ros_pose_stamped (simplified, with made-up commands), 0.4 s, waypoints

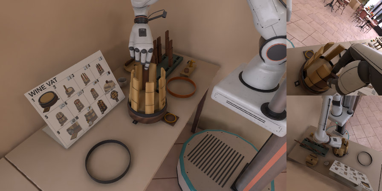R 499 300 995, 3 0 -100, -75 66 -3, 1, tips 22 50 177, 23 80 179, 9 64 89, -14 61 79, -31 60 72. Camera -69 865 1533, 53 -51 -68, -69 -72 0
pose: {position: {x: 0.4990, y: 0.3005, z: 0.9955}, orientation: {x: -0.415, y: 0.910, z: -0.008, w: 0.014}}
gripper: {position: 0.0009}
thumb: {thumb_x: 0.0216, thumb_y: 0.0497, thumb_z: 0.1766}
index: {index_x: 0.0227, index_y: 0.0797, index_z: 0.1785}
middle: {middle_x: 0.0093, middle_y: 0.0643, middle_z: 0.0891}
ring: {ring_x: -0.0142, ring_y: 0.0609, ring_z: 0.0792}
little: {little_x: -0.0311, little_y: 0.0598, little_z: 0.0722}

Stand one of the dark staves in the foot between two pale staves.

pose: {position: {x: 0.4990, y: 0.3004, z: 0.9952}, orientation: {x: -0.415, y: 0.910, z: -0.008, w: 0.014}}
gripper: {position: 0.0150}
thumb: {thumb_x: 0.0213, thumb_y: 0.0393, thumb_z: 0.1766}
index: {index_x: 0.0209, index_y: 0.0916, index_z: 0.1784}
middle: {middle_x: 0.0093, middle_y: 0.0623, middle_z: 0.0981}
ring: {ring_x: -0.0142, ring_y: 0.0559, ring_z: 0.0842}
little: {little_x: -0.0301, little_y: 0.0568, little_z: 0.0792}
